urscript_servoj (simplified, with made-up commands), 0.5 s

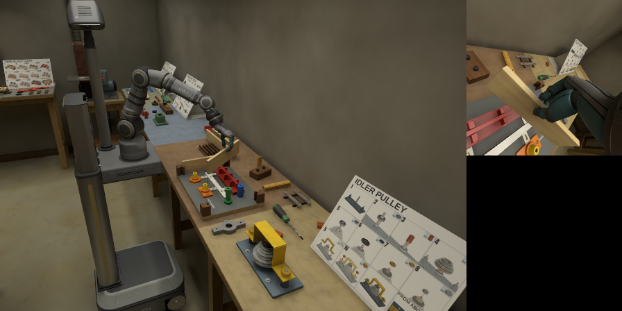R joints 39 15 -1 99 -24 35 40, 424 -339 205, 0 1 -100, 45 -89 -1, 7, tips 13 28 105, 19 47 106, 4 49 105. Torso joints 582. Base. Camera -86 -1513 765, 38 82 -42, 91 -41 2
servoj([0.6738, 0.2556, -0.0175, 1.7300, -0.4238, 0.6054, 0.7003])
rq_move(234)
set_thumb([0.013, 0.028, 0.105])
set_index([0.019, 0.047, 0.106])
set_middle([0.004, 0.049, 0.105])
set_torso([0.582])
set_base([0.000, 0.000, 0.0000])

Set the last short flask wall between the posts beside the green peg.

servoj([0.7810, 0.5712, -0.0976, 1.2966, -0.3958, 0.7470, 0.7666])
rq_move(255)
set_thumb([0.017, 0.047, 0.097])
set_index([0.017, 0.035, 0.101])
set_middle([0.004, 0.043, 0.103])
